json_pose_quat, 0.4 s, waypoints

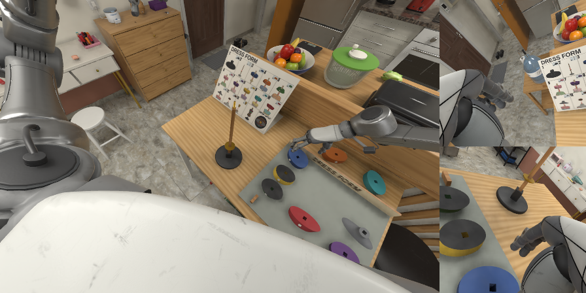R 538 -244 102, 0 0 -100, -9 100 0, 98, tips 9 -6 133, 26 108 136, 6 109 135, -10 43 72. L 570 361 524, 0 0 -100, -100 0 0, 104, tips 9 10 133, 25 -112 135, 7 -113 135, -11 -113 131. Base. Camera 121 21 662, 49 16 -86, 31 -95 0
{"right": {"position": [0.538, -0.244, 0.102], "rotation": [0.002, 0.046, -0.999, 0.001], "gripper": 0.098, "thumb": [0.009, -0.006, 0.133], "index": [0.026, 0.108, 0.136], "middle": [0.006, 0.109, 0.135], "ring": [-0.010, 0.043, 0.072]}, "left": {"position": [0.570, 0.361, 0.524], "rotation": [0.001, 0.707, -0.707, -0.001], "gripper": 0.104, "thumb": [0.009, 0.010, 0.133], "index": [0.025, -0.112, 0.135], "middle": [0.007, -0.113, 0.135], "ring": [-0.011, -0.113, 0.131]}, "base": [0.000, 0.000, 0.000]}

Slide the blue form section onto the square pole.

{"right": {"position": [0.536, -0.238, 0.026], "rotation": [0.000, 0.021, -1.000, -0.001], "middle": [0.007, 0.109, 0.135]}}
